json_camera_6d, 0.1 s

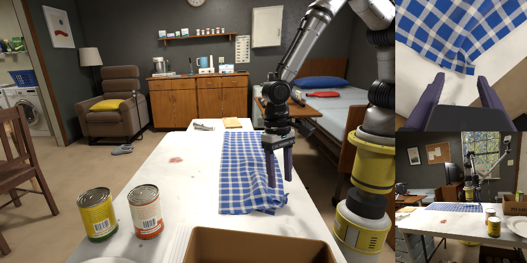R 227 133 573, 14 97 22, 90 -21 39, 48. Camera 419, -6 -94 -34
{"arm": {"position": [0.227, 0.133, 0.573], "rotation": [-0.418, -0.141, 0.897, 0.898, -0.212, 0.385], "gripper": 0.048}}

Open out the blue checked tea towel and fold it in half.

{"arm": {"position": [0.243, 0.130, 0.575], "rotation": [-0.327, -0.135, 0.935, 0.937, -0.174, 0.303], "gripper": 0.048}}
